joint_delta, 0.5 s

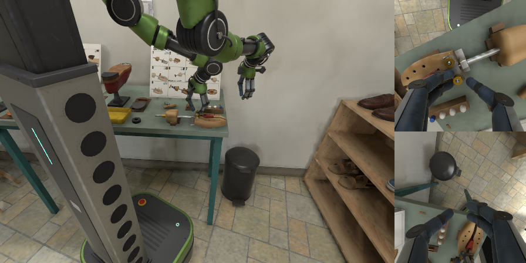R joints 13 8 77 37 -67 110, 546 -267 917, 0 -1 -100, -68 -73 1, 23, tips 0 -21 146, 12 19 146, -12 19 146. L joints -52 26 40 -24 -98 -36, 391 -100 859, 0 0 -100, 2 100 0, 22, tips 0 19 145, 12 -19 147, -12 -20 147. Torso joints 833. Base. Camera -292 -503 1265, 72 42 -56, 52 -86 2

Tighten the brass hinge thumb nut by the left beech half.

R500501499500500500499t500500500i500500500m500500500 L521546421599479657499t500500500i500500500m500501500 B500500500
